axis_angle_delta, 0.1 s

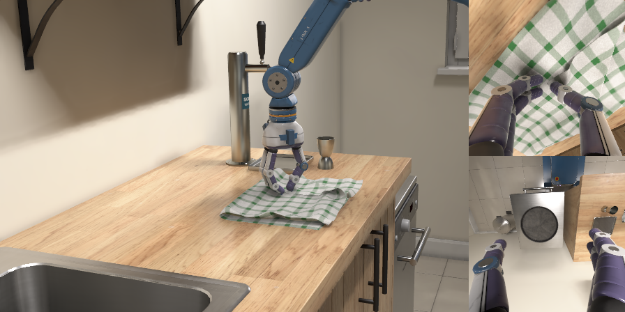R 532 -233 1334, 0 0 -100, 0 100 0, 126, tips 0 -75 146, 12 74 147, -12 74 147. L 555 401 934, 0 -1 -100, -70 -72 1, 10, tips 0 14 144, 12 -14 146, -12 -14 146. Camera 76 1709 1340, 40 -88 -23, -91 -41 -4

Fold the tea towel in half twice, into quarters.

right position: 0.0 0.0 0.0
left position: 0.0 0.1 -0.6; rotation: 0.23 -0.97 -0.05 0.1; gripper: 1.3; thumb: 0.0 0.2 0.2; index: 0.0 0.0 0.1; middle: 0.0 -0.1 0.1
